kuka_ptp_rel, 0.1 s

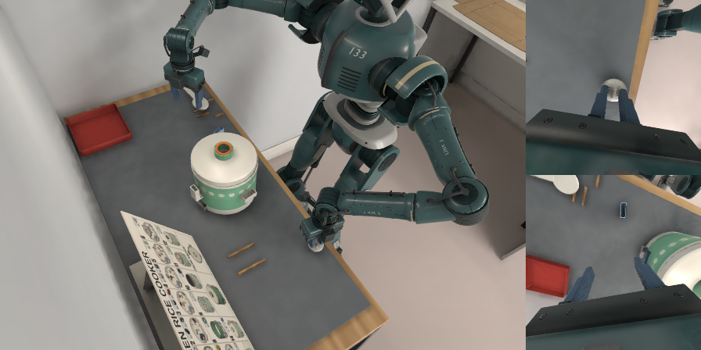R joints 95 44 -91 92 93 -92 15, 503 -219 228, 1 0 -100, -54 84 0, 71. L joints 85 69 -115 117 74 -65 134, 357 312 41, 0 0 -100, -99 15 0, 20. Torso joints 448. Base. Camera 806 659 1046, -35 -50 -79, -86 52 5

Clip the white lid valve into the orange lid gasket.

L: PTP_REL {A1 -0.01, A2 -0.05, A3 0.01, A4 -0.07, A5 0.03, A6 0.00, A7 -0.02}
L: GRIP(0.4)
